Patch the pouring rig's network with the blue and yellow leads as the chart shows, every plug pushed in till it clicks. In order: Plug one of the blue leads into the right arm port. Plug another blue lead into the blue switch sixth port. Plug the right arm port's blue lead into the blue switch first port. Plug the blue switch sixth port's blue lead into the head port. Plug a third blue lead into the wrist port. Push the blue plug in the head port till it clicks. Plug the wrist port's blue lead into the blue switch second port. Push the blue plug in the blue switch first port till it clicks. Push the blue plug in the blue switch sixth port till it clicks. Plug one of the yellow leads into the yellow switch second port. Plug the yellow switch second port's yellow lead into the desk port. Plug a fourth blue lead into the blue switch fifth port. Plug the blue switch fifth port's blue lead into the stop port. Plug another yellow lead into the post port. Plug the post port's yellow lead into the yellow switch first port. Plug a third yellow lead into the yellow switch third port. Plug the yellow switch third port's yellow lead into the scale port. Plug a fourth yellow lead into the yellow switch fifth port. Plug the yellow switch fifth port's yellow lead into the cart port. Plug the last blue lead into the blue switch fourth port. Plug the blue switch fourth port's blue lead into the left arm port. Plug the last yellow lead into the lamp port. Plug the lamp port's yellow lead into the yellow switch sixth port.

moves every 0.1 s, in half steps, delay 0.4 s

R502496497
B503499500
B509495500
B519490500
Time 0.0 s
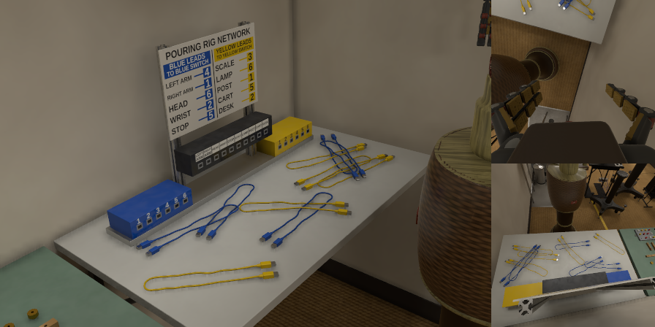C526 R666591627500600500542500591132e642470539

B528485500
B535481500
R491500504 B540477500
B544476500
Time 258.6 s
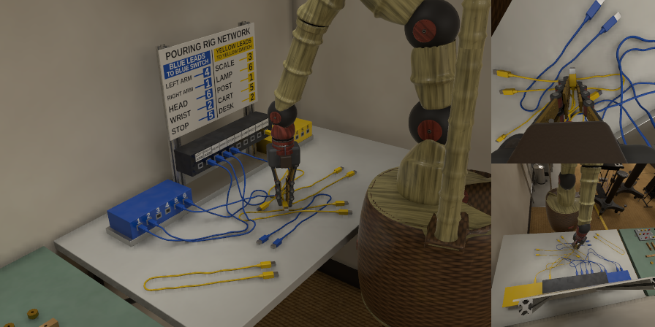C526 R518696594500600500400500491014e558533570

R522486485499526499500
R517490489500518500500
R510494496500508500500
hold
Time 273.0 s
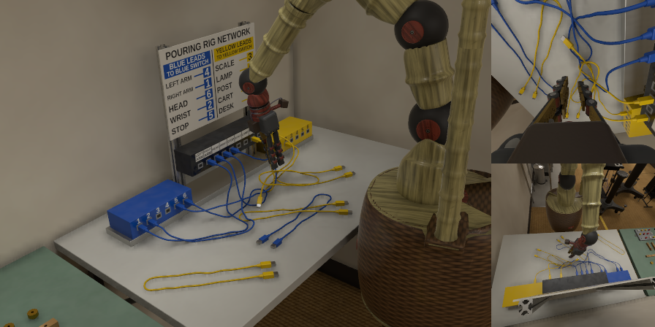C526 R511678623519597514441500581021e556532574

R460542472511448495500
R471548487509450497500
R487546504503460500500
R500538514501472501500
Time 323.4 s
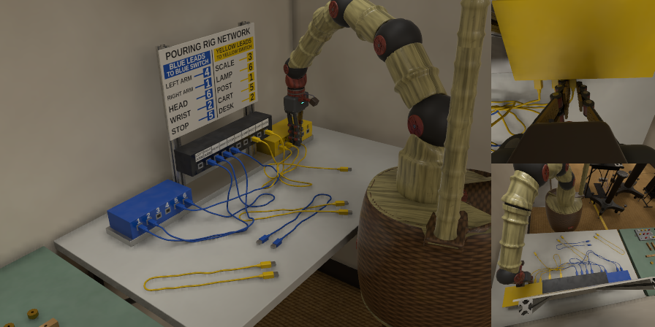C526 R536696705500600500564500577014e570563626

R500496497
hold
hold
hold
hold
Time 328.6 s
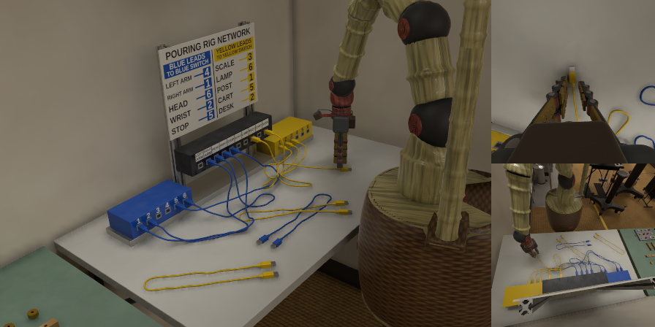C526 R572701666500600500480500402024e586544611

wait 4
R501500499500496500500
R500504500500494500500
R500510500500494500500
R500512500500496500500
R501512499
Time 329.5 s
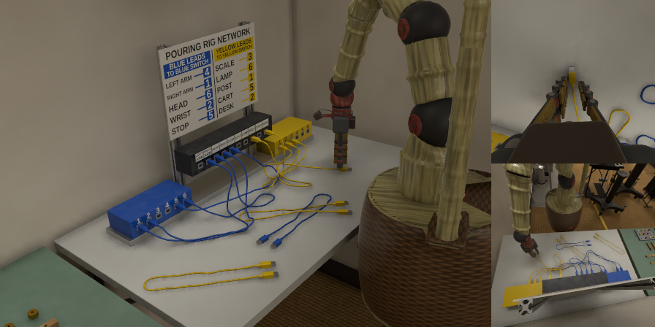C526 R572701665500600500479500402024e586544611

R501510499
R500508497
R500506497
hold
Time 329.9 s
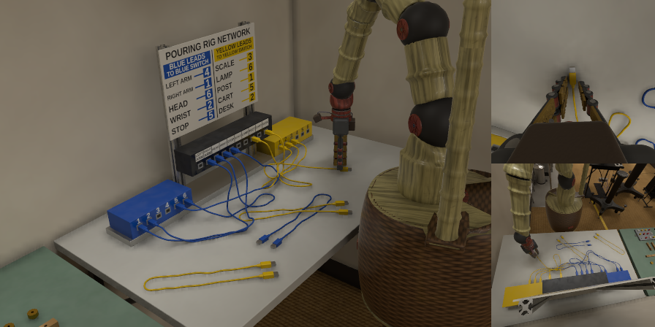C526 R572703666501600499482499402024e586546613

hold
R501498499501500501484
hold
hold
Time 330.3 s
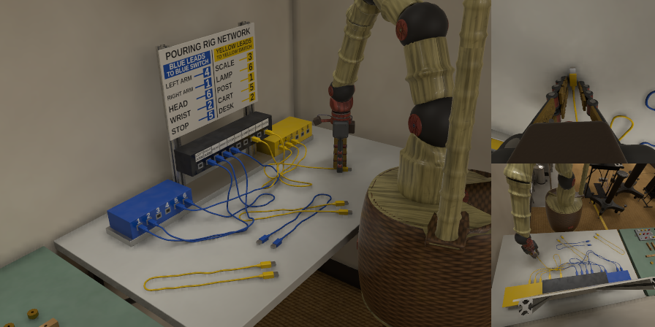C526 R572706666501600499483500402024e586547614

hold
hold
R502496496
hold
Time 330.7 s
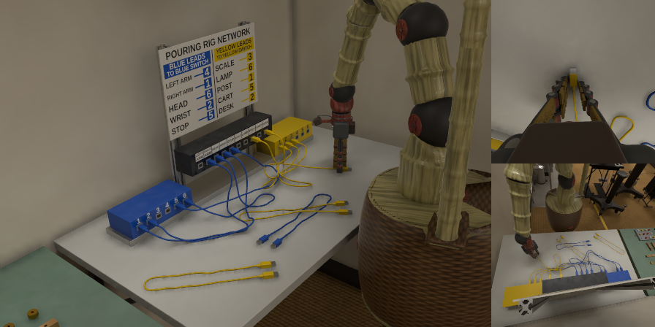C526 R572706666500600500483500402024e586547614

hold
Re491500514
hold
hold
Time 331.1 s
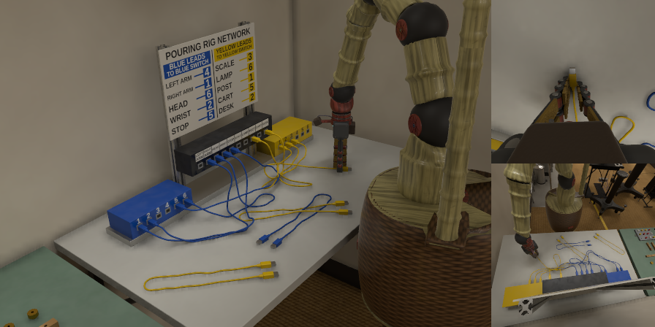C526 R572706666500600500483500402015e586547614

hold
R500496497
hold
hold
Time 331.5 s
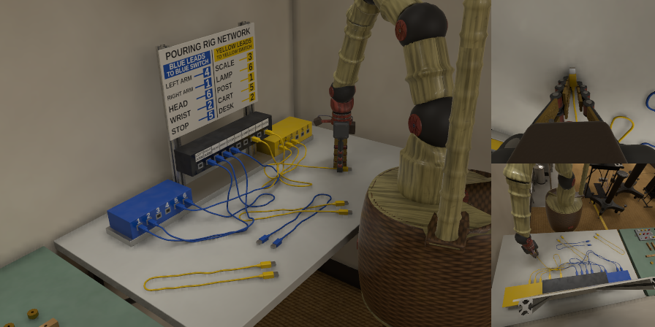C526 R572706666500600500483500402014e586547615

hold
R497482500500492500500
R492468500500486500500
R483452500501476499500
R479448495500468500500
R476450495500462500500
R479458492497462500500
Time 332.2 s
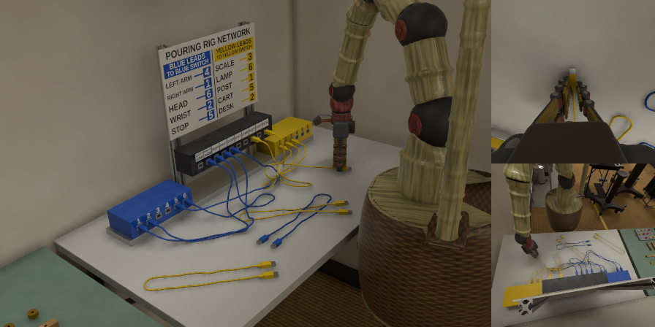C526 R571705666500600500486500401014e586546614

R482466492499460499500
R482468492500460500500
R482470490500460500500
R482472487499462501500
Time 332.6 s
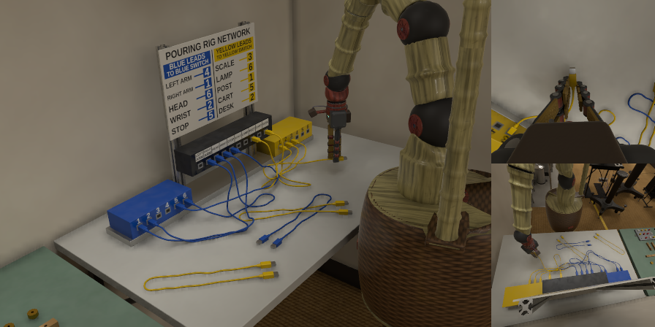C526 R567695666501600500509500400014e585541609

R480474488499462501500
R480476488500462500500
R479476487500460500500
R478476485500460500500
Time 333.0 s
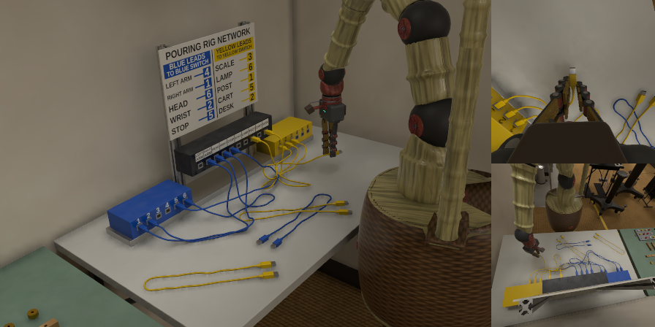C526 R563689664501600500536500407014e583537605

R478476485499462501500
R476476484499462501500
R474476481500462500500
R474474478500462500500
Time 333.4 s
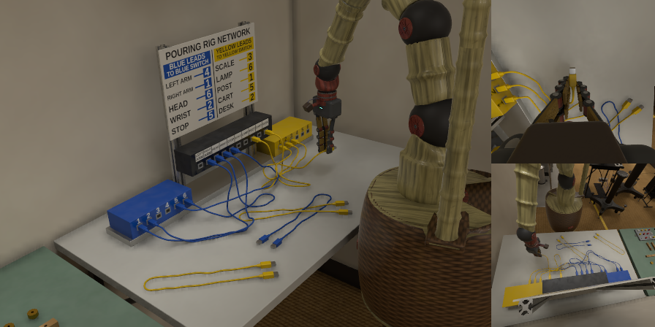C526 R559686663501600500557500418014e582534602

R472474477500460500500
R474476475500460503500
R470478474499462501500
R470478474500462500500
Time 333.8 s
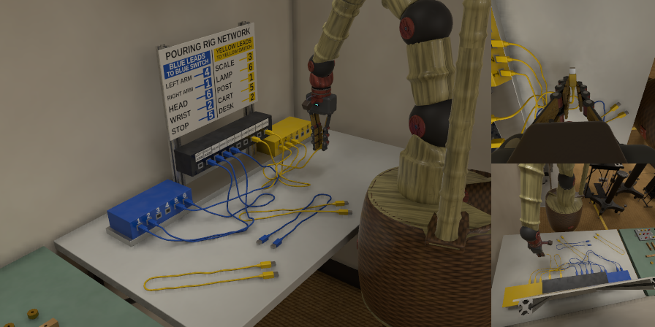C526 R553681659501600500580500440014e580532598

R467480474500462500500
R468482472499460501500
R467484471499460501500
R465484472500462500500
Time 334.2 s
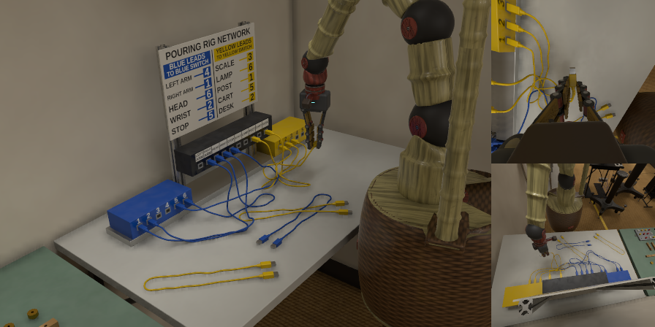C526 R547677655500600500593500464014e579529593

R464488474500462500500
R462490475500460500500
R461494474499460501500
R460494472499462501500
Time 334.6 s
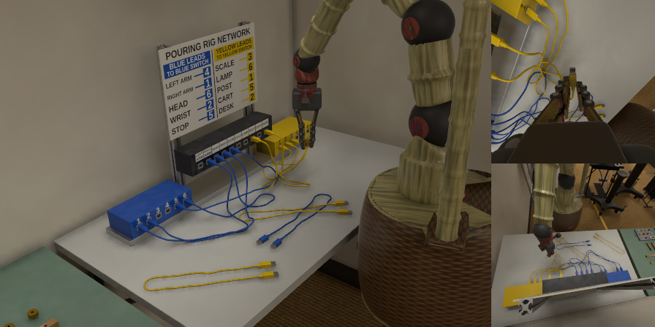C526 R540674649500600500600500491014e577527589

R458494471500462503500
R455494471501460501500
R453494470500460500500
R450494473499462501500
